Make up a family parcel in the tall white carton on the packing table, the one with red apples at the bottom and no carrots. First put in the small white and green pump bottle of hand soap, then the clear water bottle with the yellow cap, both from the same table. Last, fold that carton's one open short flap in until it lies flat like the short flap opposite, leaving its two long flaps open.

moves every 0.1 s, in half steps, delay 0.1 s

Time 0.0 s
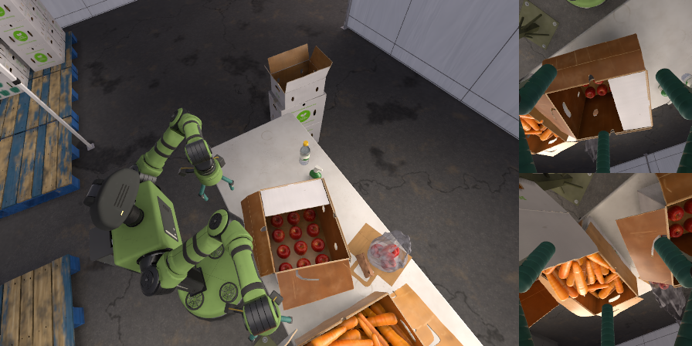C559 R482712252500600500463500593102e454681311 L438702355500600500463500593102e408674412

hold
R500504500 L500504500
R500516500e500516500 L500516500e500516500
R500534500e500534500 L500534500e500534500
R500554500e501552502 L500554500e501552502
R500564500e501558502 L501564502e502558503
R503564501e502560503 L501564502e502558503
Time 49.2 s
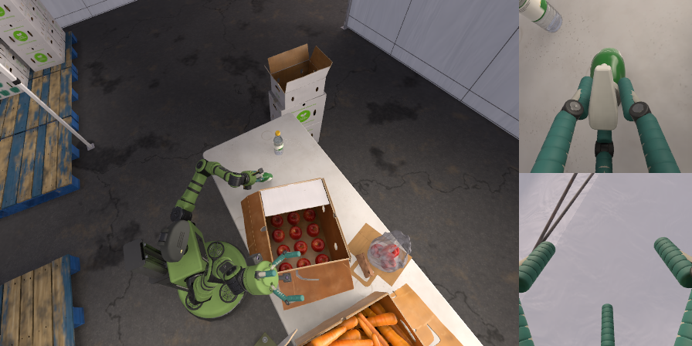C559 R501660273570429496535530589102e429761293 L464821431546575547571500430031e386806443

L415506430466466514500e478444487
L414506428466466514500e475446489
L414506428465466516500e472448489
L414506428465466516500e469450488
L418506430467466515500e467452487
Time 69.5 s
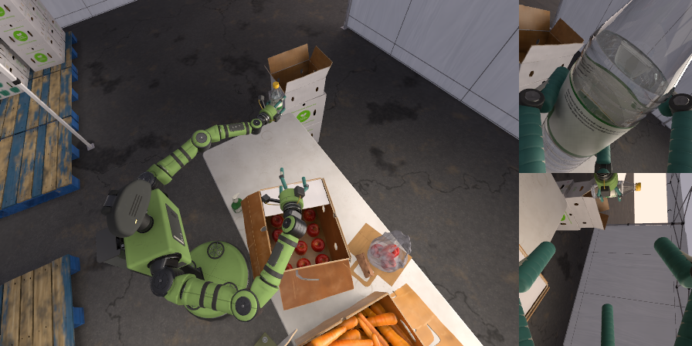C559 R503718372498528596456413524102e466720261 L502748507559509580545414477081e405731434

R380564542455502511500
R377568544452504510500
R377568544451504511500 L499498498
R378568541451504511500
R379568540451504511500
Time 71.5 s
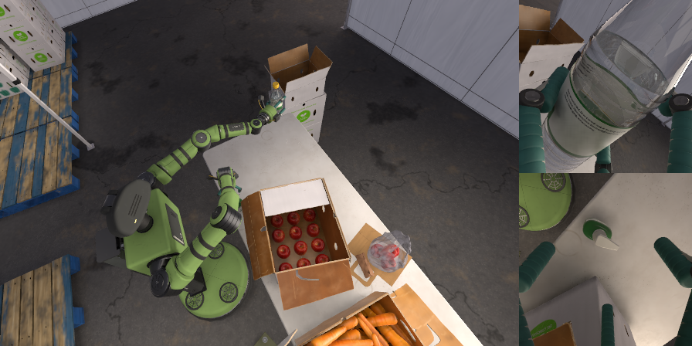C559 R428794400486597518476479595102e447709327 L502748507559509580545414477081e405730434

R496548500497500499500
hold
hold
hold
hold
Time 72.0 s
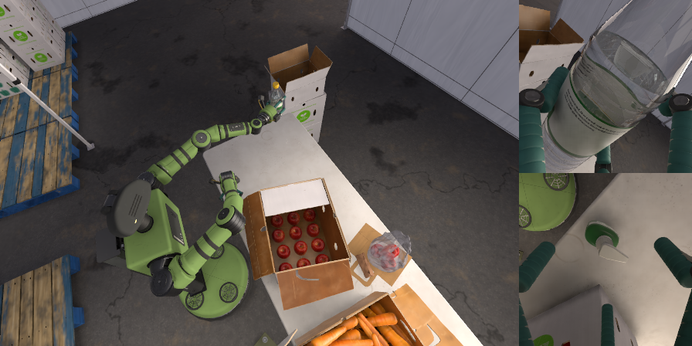C559 R427805400486598515476482595102e449719329 L502748507559509580545414477081e405731434

R504524500e506528499
R510550501500498500478e509554499
R511582503e510590501
R510596505e500594504
R503598505e495600503
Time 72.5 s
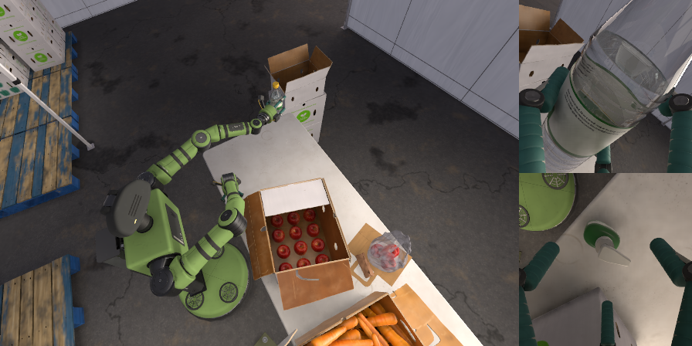C559 R428811400486598515475482595087e450726329 L502748507559509580545414477081e405730434

R498588508e488584503
R494570509e484574505
R491556508e483560506
R493536504e488540503
hold
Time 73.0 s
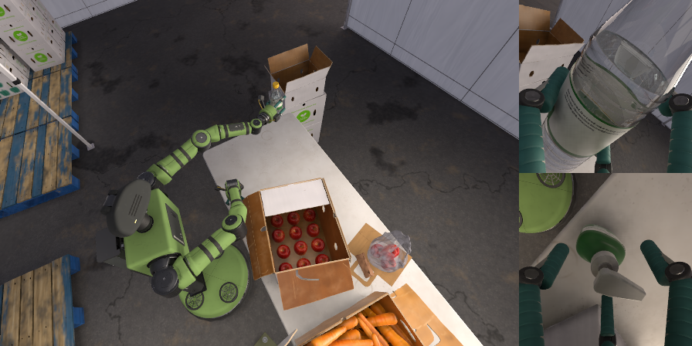C559 R428829402485598515475482595080e447744331 L502748507559509580545414477081e405730434

hold
R499500498500500500460
R499498498500500500460
R499498498500500500460
R497498499500500500460
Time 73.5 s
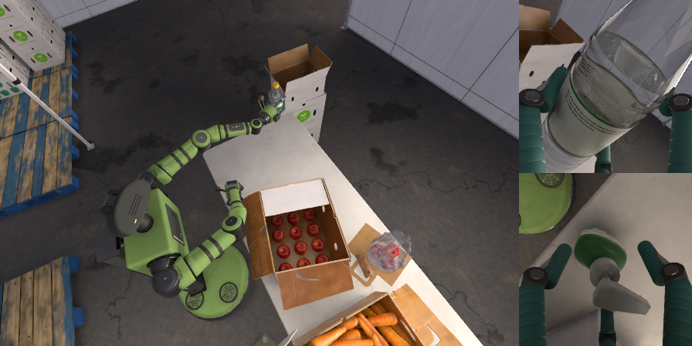C559 R428832402486598515475482595066e447747331 L502748507559509580545414477081e405730434

R497500499500500500460
R497500499502500499469
hold
hold
R500500500501500502500
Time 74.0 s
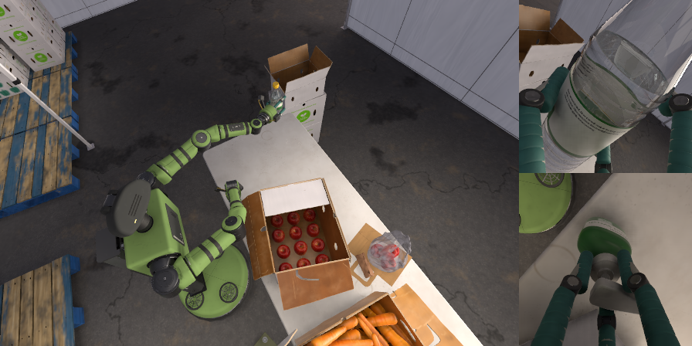C559 R428831402486598515475482595030e447747331 L502748507559509580545414477081e405730434

hold
hold
hold
hold
hold
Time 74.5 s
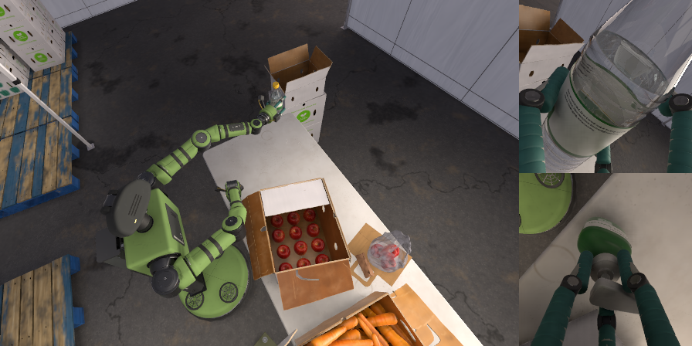C559 R428831402485598515475482595030e447747331 L502748507559509580545414477081e405730434

hold
hold
hold
hold
R500474500
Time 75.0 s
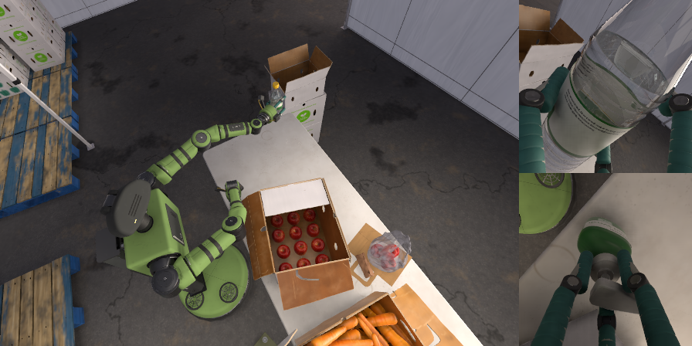C559 R428831402485598515475482595030e447747331 L502748507559509580545414477081e405730434

R504444500502498499500
R509404499505494497500
R513376494507490496500
R514360489511486491500e536406467 Le500500500
R518352484513482490500e534402460
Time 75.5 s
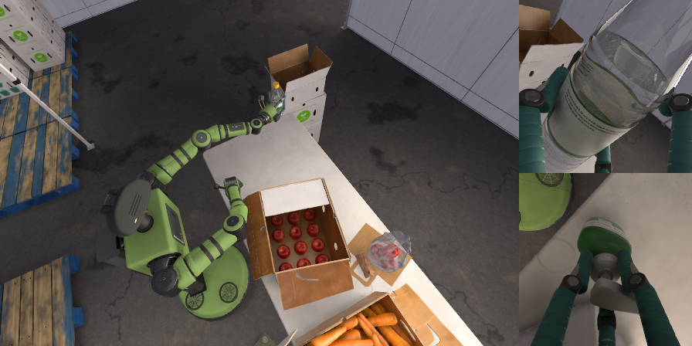C559 R429819402486598516472480594030e450739328 L502748507559509580545414477081e405730434

R520352483516478488500e532404453
R521352480516476488500e528412446
R519352481516476488500e521414445
R519354481516478488500e515420447
R519354481516478488500e511424444
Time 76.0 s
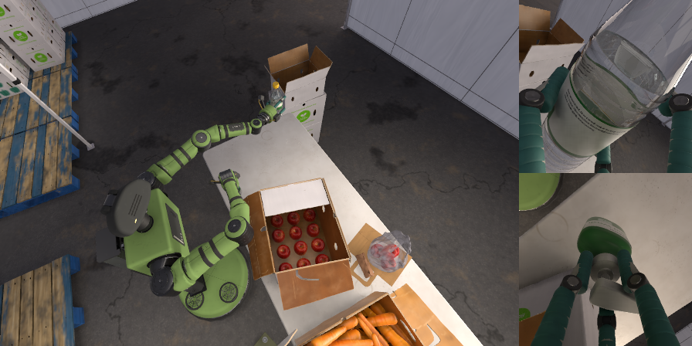C559 R433789399491596525457474586030e457720318 L502748507559509580545414477081e405731434

R519354481516478488500
R521354480516476488500
R524358478516476488500
R535364465515476486500
R544372450511476484500e505454431
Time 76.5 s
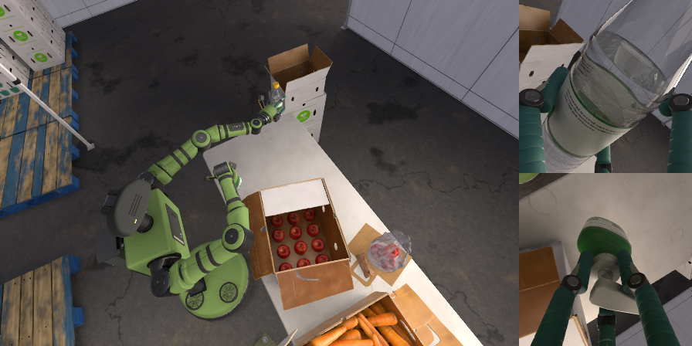C559 R438759395494594535441469574030e459706308 L502748507559509580545414477081e405731434

R558392425504474484500e506460421
R566414408500474484500e509472415
R576442393492476484500e512488411
R582466385490480483500e513498410
R586484380485482483500e511506409
